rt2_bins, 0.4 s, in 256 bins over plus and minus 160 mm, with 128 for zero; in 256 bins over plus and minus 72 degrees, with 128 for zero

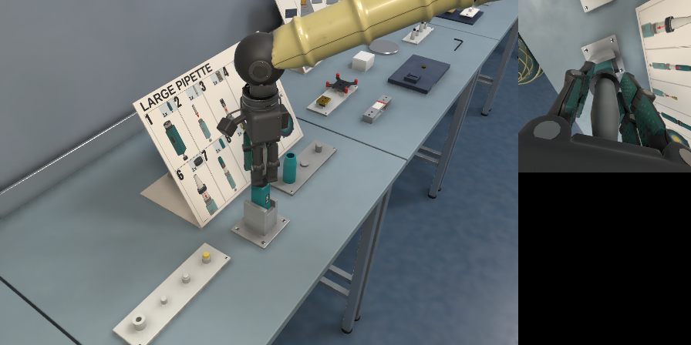R 818 -207 967, 0 0 -100, 79 -61 0, 37. Camera 418 377 1554, 43 -63 -65, -82 -57 0

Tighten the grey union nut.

0 128 128 128 128 128 128 146
